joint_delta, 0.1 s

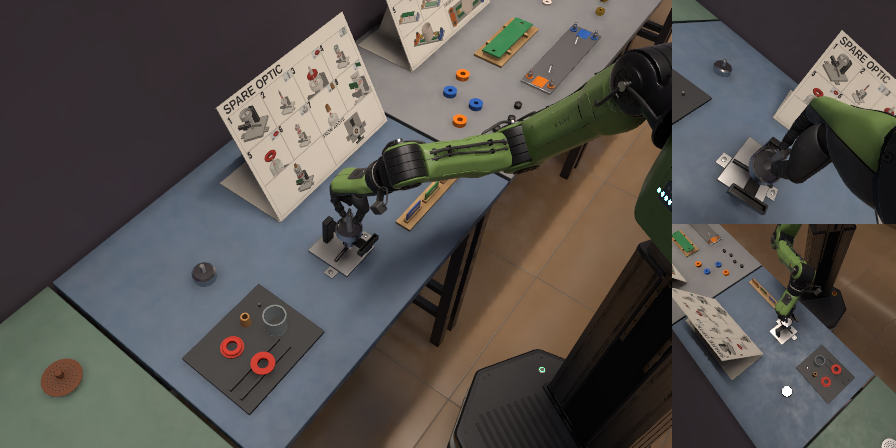R joints 5 30 110 -94 57, 469 -382 140, 0 0 -100, 59 -81 0, 8, tips 16 29 124, 16 60 126, 7 45 70, -10 41 62. Torso joints 845. Base. Camera 770 362 1157, -21 -57 -79, -94 35 0

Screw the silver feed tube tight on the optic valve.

R500500500500500498t490502500i509498500m500500499r500500500 B500500500
